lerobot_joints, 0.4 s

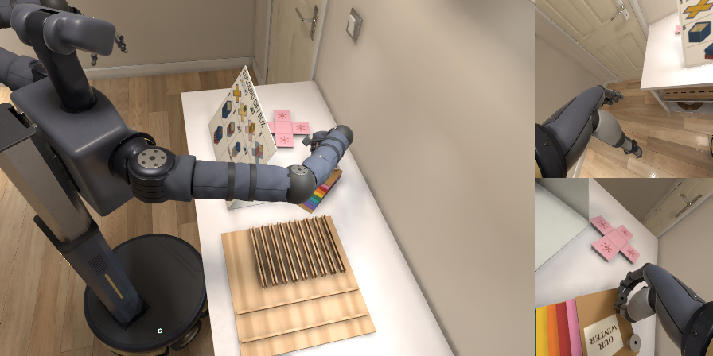R joints 83 50 -100 63 124 -49 -55, 645 -324 58, 0 0 -100, 61 79 0, 18, tips 15 28 124, 23 60 124, 6 62 125, -10 40 61, -21 40 55. L joints 60 124 -41 142 101 -58 30, 317 374 282, 0 0 -100, -100 0 0, 96, tips 15 12 123, 21 -106 124, 4 -106 125, -13 -107 122, -28 -104 102. Torso joints 661. Base. Camera -168 -729 1002, 50 38 -78, 66 -75 6
{"right_j1.pos": 83.5, "right_j2.pos": 49.6, "right_j3.pos": -99.7, "right_j4.pos": 62.6, "right_j5.pos": 123.6, "right_j6.pos": -49.1, "right_j7.pos": -54.6, "right_grip.pos": 19, "right_thumb_x.pos": 15.2, "right_thumb_y.pos": 28.0, "right_thumb_z.pos": 123.8, "right_index_x.pos": 23.2, "right_index_y.pos": 59.9, "right_index_z.pos": 124.3, "right_middle_x.pos": 6.0, "right_middle_y.pos": 62.1, "right_middle_z.pos": 125.1, "right_ring_x.pos": -9.8, "right_ring_y.pos": 39.9, "right_ring_z.pos": 61.2, "right_little_x.pos": -20.6, "right_little_y.pos": 39.7, "right_little_z.pos": 54.9, "left_j1.pos": 60.5, "left_j2.pos": 124.4, "left_j3.pos": -40.8, "left_j4.pos": 142.1, "left_j5.pos": 101.2, "left_j6.pos": -58.1, "left_j7.pos": 30.0, "left_grip.pos": 100, "left_thumb_x.pos": 15.0, "left_thumb_y.pos": 12.0, "left_thumb_z.pos": 123.1, "left_index_x.pos": 21.1, "left_index_y.pos": -105.6, "left_index_z.pos": 124.2, "left_middle_x.pos": 4.0, "left_middle_y.pos": -106.2, "left_middle_z.pos": 125.3, "left_ring_x.pos": -12.6, "left_ring_y.pos": -106.9, "left_ring_z.pos": 121.5, "left_little_x.pos": -28.1, "left_little_y.pos": -104.4, "left_little_z.pos": 102.2, "t1.pos": 661.3, "forward.pos": 0.0, "left.pos": 0.0, "turn_left.pos": 0.0}

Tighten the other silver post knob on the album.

{"right_j1.pos": 88.9, "right_j2.pos": 52.3, "right_j3.pos": -109.1, "right_j4.pos": 72.7, "right_j5.pos": 111.2, "right_j6.pos": -35.8, "right_j7.pos": -25.2, "right_grip.pos": 3, "right_thumb_x.pos": 16.8, "right_thumb_y.pos": 35.3, "right_thumb_z.pos": 122.1, "right_index_x.pos": 23.2, "right_index_y.pos": 57.8, "right_index_z.pos": 124.3, "right_middle_x.pos": 6.4, "right_middle_y.pos": 58.2, "right_middle_z.pos": 123.7, "right_ring_x.pos": -9.8, "right_ring_y.pos": 39.9, "right_ring_z.pos": 58.2, "right_little_x.pos": -20.6, "right_little_y.pos": 39.7, "right_little_z.pos": 52.9, "left_j1.pos": 60.4, "left_j2.pos": 124.5, "left_j3.pos": -41.7, "left_j4.pos": 142.5, "left_j5.pos": 100.5, "left_j6.pos": -57.5, "left_j7.pos": 30.2, "left_grip.pos": 100, "left_thumb_x.pos": 15.0, "left_thumb_y.pos": 12.0, "left_thumb_z.pos": 123.1, "left_index_x.pos": 21.1, "left_index_y.pos": -105.6, "left_index_z.pos": 124.2, "left_middle_x.pos": 4.0, "left_middle_y.pos": -106.2, "left_middle_z.pos": 125.3, "left_ring_x.pos": -12.6, "left_ring_y.pos": -106.9, "left_ring_z.pos": 121.5, "left_little_x.pos": -28.2, "left_little_y.pos": -104.4, "left_little_z.pos": 102.2, "t1.pos": 664.9, "forward.pos": 0.1, "left.pos": 0.0, "turn_left.pos": 0.0}
